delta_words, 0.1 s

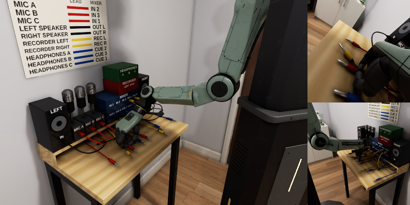R -112 540 746, -10 99 -9, -73 -13 -67, 0, tips 22 45 128, 25 64 130, 8 52 81, -13 49 73. Base. Camera 539, 1 39 92, 100 -2 0

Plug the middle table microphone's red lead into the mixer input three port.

R up 2 near 1t501509495i502491495m500500497r500501499 B500500500
